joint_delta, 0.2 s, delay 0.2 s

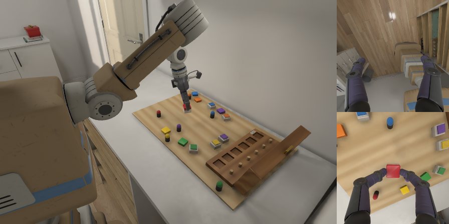R joints 10 127 -31 111 -67 18 -63, 186 -626 98, -10 -18 -98, -97 25 6, 25, tips 0 -20 145, 0 21 146. L joints 143 9 -146 69 -74 62 -139, 453 279 250, 0 0 -100, 0 -100 0, 126, tips 0 75 146, 0 -74 147. Torso joints 466. Base. Camera -452 -269 577, 75 -32 -58, -40 -92 -1

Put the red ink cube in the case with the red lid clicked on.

R629539238413591486214485t500526488i500464481 L499500500499501499500500 B500500500
